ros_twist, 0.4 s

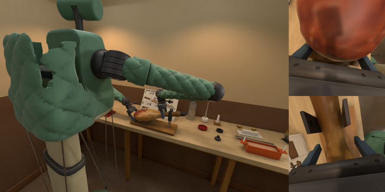R 638 -292 142, 5 -27 -96, -99 -14 -1, 92. L 599 -5 42, 10 -66 -74, -99 -14 0, 110. Base. Camera -400 -709 695, 80 50 -32, 54 -84 3

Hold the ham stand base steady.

right_twist: {linear: {x: -0.001, y: 0.010, z: 0.027}, angular: {x: 0.00, y: 0.00, z: 0.00}}
right_gripper: {position: 0.092}
left_twist: {linear: {x: 0.001, y: 0.004, z: 0.005}, angular: {x: 0.08, y: 0.01, z: 0.00}}
left_gripper: {position: 0.110}
cmd_vel: {linear: {x: 0.000, y: 0.000}, angular: {z: 0.000}}
